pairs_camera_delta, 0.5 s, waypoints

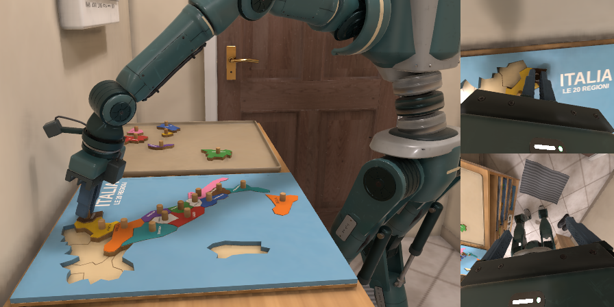R 370 -413 1364, 0 95 32, 81 -19 55, 110. L -262 98 763, -34 86 37, 22 -31 92, 10. Base. Camera 375, 0 -95 -32

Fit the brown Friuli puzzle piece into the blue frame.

R: position x=+0 y=+0 z=+0 | L: position x=+0 y=+2 z=+1 grip=-10 | base forward=+0 left=+0 turn_left=+0.0
